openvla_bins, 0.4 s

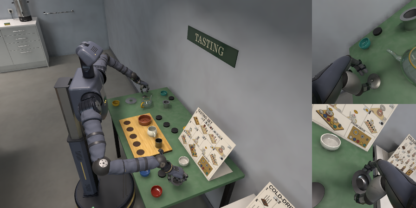R 125 459 1321, 0 83 56, 99 -7 10, 68, tips 15 6 124, 23 89 125, 6 89 125, -10 42 59, -22 41 53. L -114 -120 2167, 0 83 56, -89 25 -37, 26, tips 15 -26 125, 24 -67 125, 6 -67 125, -10 -40 66, -22 -39 60. Base. Camera 1186, 0 -83 -56

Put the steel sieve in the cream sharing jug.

127 114 124 128 128 128 141 128 128 128 128 128 128 128 128 128 128 128 128 128 128 128 128 128 128 128 128 128 69 128 128 128 128 128 128 128 128 128 128 128 128 128 128 128 128 128 128
